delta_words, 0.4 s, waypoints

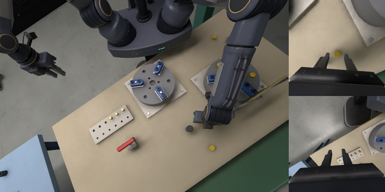R -483 471 273, 1 100 0, 99 -1 13, 32. L 154 708 78, -1 100 0, 99 1 -13, 48. Base. Camera 763, -18 94 29, 98 19 0

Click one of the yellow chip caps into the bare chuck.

R right 0 L down 33 near 6 tipright 1 B500500500
